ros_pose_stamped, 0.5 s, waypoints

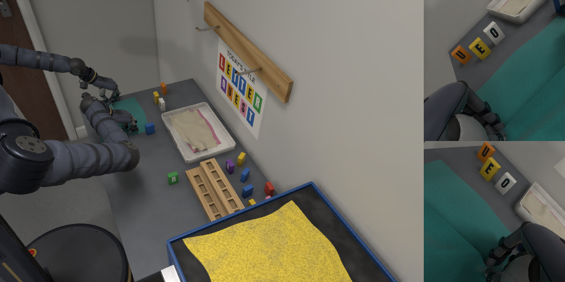R 458 163 20, 1 0 -100, 100 -2 1, 8, tips 15 41 122, 21 55 125, 4 74 124, -12 63 122, -28 89 109. L 506 359 22, 1 0 -100, -92 38 -1, 0, tips 16 -35 124, 19 -49 125, 4 -48 125, -12 -46 122, -27 -87 110. Base. Camera 74 -828 1011, 46 52 -72, 77 -63 4
right_pose: {position: {x: 0.4581, y: 0.1625, z: 0.0202}, orientation: {x: 0.715, y: 0.699, z: 0.005, w: 0.005}}
right_gripper: {position: 0.0077}
right_thumb: {thumb_x: 0.0153, thumb_y: 0.0415, thumb_z: 0.1216}
right_index: {index_x: 0.0209, index_y: 0.0549, index_z: 0.1247}
right_middle: {middle_x: 0.0044, middle_y: 0.0735, middle_z: 0.1239}
right_ring: {ring_x: -0.0124, ring_y: 0.0628, ring_z: 0.1219}
right_little: {little_x: -0.0279, little_y: 0.0886, little_z: 0.1090}
left_pose: {position: {x: 0.5063, y: 0.3587, z: 0.0217}, orientation: {x: -0.556, y: 0.831, z: -0.003, w: 0.003}}
left_gripper: {position: 0.0000}
left_thumb: {thumb_x: 0.0156, thumb_y: -0.0354, thumb_z: 0.1239}
left_index: {index_x: 0.0193, index_y: -0.0491, index_z: 0.1251}
left_middle: {middle_x: 0.0037, middle_y: -0.0479, middle_z: 0.1246}
left_ring: {ring_x: -0.0121, ring_y: -0.0464, ring_z: 0.1215}
left_little: {little_x: -0.0270, little_y: -0.0870, little_z: 0.1098}
base: {forward: 0.0000, left: 0.0000, turn_left: 0.000}

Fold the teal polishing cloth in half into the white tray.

right_pose: {position: {x: 0.4587, y: 0.1616, z: 0.0290}, orientation: {x: 0.715, y: 0.699, z: 0.005, w: 0.005}}
right_gripper: {position: 0.0000}
right_thumb: {thumb_x: 0.0169, thumb_y: 0.0533, thumb_z: 0.1168}
right_index: {index_x: 0.0203, index_y: 0.0439, index_z: 0.1208}
right_middle: {middle_x: 0.0044, middle_y: 0.0721, middle_z: 0.1237}
right_ring: {ring_x: -0.0124, ring_y: 0.0616, ring_z: 0.1219}
right_little: {little_x: -0.0279, little_y: 0.0859, little_z: 0.1091}
left_pose: {position: {x: 0.5053, y: 0.3583, z: 0.0293}, orientation: {x: -0.556, y: 0.831, z: -0.003, w: 0.003}}
left_thumb: {thumb_x: 0.0176, thumb_y: -0.0549, thumb_z: 0.1160}
left_index: {index_x: 0.0192, index_y: -0.0355, index_z: 0.1190}
left_middle: {middle_x: 0.0047, middle_y: -0.0438, middle_z: 0.1224}
left_ring: {ring_x: -0.0122, ring_y: -0.0476, ring_z: 0.1217}
left_little: {little_x: -0.0270, little_y: -0.0896, little_z: 0.1091}
